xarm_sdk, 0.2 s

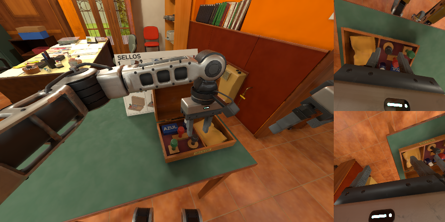R 314 -330 201, 20 4 -98, -18 98 0, 110. L 355 -98 120, -15 -4 -99, -27 96 0, 48. Base. Camera 123 2 426, 73 1 -68, 2 -100 0
right.set_servo_cartesian([314.4, -329.7, 201.3, 179.7, 12.0, -169.7])
right.set_gripper_position(850)
left.set_servo_cartesian([354.7, -97.5, 120.3, 179.9, -9.1, -164.5])
left.set_gripper_position(372)
base.move(0.0, 0.0, 0.0)

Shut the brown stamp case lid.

right.set_servo_cartesian([314.6, -329.6, 201.4, 179.7, 12.0, -169.7])
left.set_servo_cartesian([354.8, -97.4, 122.8, 179.9, -8.8, -164.5])
base.move(-0.1, 0.0, 0.0)
